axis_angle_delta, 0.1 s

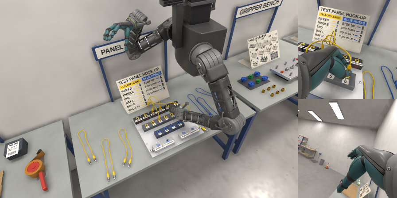R 439 58 736, 47 60 -65, 63 28 72, 96, tips 15 -12 123, 21 106 124, 4 106 125, -13 107 122. L 86 -8 86, -52 -44 -73, -64 77 -1, 1, tips 16 -35 124, 16 -59 125, 7 -45 63, -10 -43 56. Base. Camera 481 895 1109, -14 -72 -68, -96 27 -9

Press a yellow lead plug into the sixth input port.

left position: 0.0 -0.1 -0.3; rotation: 1.00 -0.06 0.00 2.6; gripper: 0.0; thumb: 0.2 -1.9 -0.7; index: 0.4 2.1 -1.0; middle: 0.0 0.0 0.0; ring: 0.0 0.0 0.0
base: 0.0 0.0 0.0
